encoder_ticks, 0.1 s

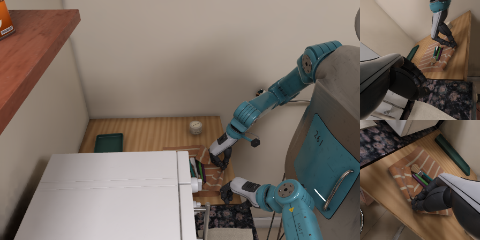R joints -8 44 -22 136 17 -85 46, 293 -248 939, -20 1 -98, 98 -4 -20, 0, tips 15 42 126, 23 47 125, 6 51 127. L joints 65 28 -104 128 6 -60 71, 316 -39 1000, 16 -19 -97, -63 73 -25, 18, tips 15 -31 125, 21 -63 126, 4 -63 125. Torso joints 440. Base. Camera 542 472 1704, -10 -79 -60, -99 13 0
1952,2548,1803,3595,2241,1086,2567,0,15,42,126,23,47,125,6,51,127,2782,2367,862,3505,2112,1364,2855,18,15,-31,125,21,-63,126,4,-63,125,440,0,0,2048

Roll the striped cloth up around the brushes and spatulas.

1930,2559,1811,3611,2257,1077,2573,0,17,67,116,19,34,119,5,40,121,2782,2367,862,3506,2112,1363,2855,18,15,-31,125,21,-63,126,4,-64,125,440,0,0,2048
